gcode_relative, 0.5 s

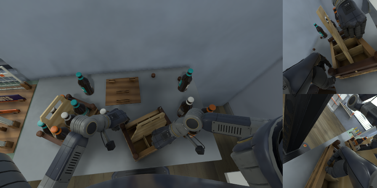R 211 -105 87, 10 4 -99, -36 93 1, 0, tips 15 37 125, 16 58 126, 6 44 74, -9 40 67, -21 39 59. L 307 67 112, 1 -1 -100, -58 82 -1, 19, tips 14 -23 124, 16 -69 125, 7 -45 70, -10 -42 62, -22 -40 56. Base. Head -6 60. Camera 96 -7 774, 50 -5 -87, -10 -99 0

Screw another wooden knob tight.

T1 G91 G1 X0.0 Y0.0 Z0.0 A0.0 B0.0 C0.0 S3.2
T1 M100 (thumb) -1.0 -0.7 -0.3
T2 G91 G1 X0.0 Y0.0 Z0.0 A0.0 B0.0 C0.0 S0.0
T2 M100 (thumb) 1.6 -10.4 -1.1
T2 M100 (index) 0.7 10.5 -1.1
